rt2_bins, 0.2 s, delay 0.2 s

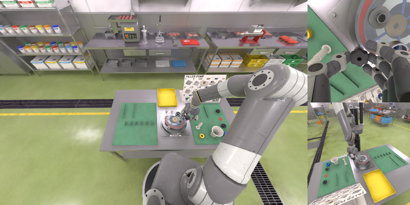R 532 98 118, 0 0 -100, 24 97 0, 32, tips 0 -27 176, 30 22 177, 0 28 178, -30 21 177. Base. Camera 8 187 911, 55 25 -80, 41 -91 0

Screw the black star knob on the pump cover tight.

0 128 128 127 127 130 118 226 128 128 128 128 128 128 128 128 128 128 128 128 128 128 128
